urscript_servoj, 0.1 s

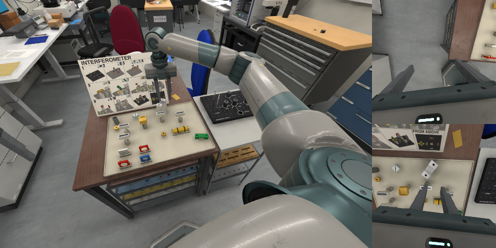R joints 82 36 -73 86 -97 102 -112, 681 -243 889, -1 0 -100, -34 -94 0, 40. L joints 84 55 -70 110 92 -105 54, 562 331 937, 0 0 -100, -1 -100 0, 128. Torso joints 612. Camera 124 -39 1335, 58 -34 -74, -50 -86 0
servoj([1.4385, 0.6313, -1.2823, 1.4975, -1.6939, 1.7742, -1.9554]) # right
rq_move(176) # right
servoj([1.4684, 0.9644, -1.2294, 1.9134, 1.5978, -1.8308, 0.9363]) # left
rq_move(0) # left
set_torso([0.612])

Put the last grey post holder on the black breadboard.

servoj([1.4443, 0.5078, -1.2989, 1.4001, -1.7197, 1.7549, -1.9308]) # right
